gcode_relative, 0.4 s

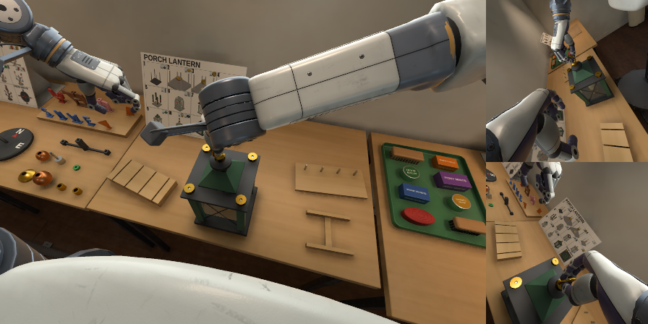R 391 141 1075, -1 1 -100, 87 49 0, 0, tips 15 44 120, 23 56 124, 6 55 122, -10 41 58, -22 41 52. L 426 393 1104, 0 0 -100, -25 97 0, 37, tips 15 -11 113, 15 -82 113, 6 -43 74, -10 -40 66, -22 -39 60. Base. Head 14 55. Camera 120 16 1450, 56 14 -82, 24 -97 0

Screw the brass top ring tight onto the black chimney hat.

T1 G91 G1 X2.9 Y0.0 Z0.4 A0.0 B0.1 C-37.9 S10.4
T1 M100 (thumb) -0.6 -7.8 2.3
T1 M100 (index) 1.2 3.6 1.1
T1 M100 (middle) 0.1 3.1 2.0
T1 M100 (ring) 0.0 0.5 2.0
T1 M100 (little) -0.5 0.4 0.5
T2 G91 G1 X0.0 Y0.0 Z0.0 A0.0 B0.0 C0.0 S36.6
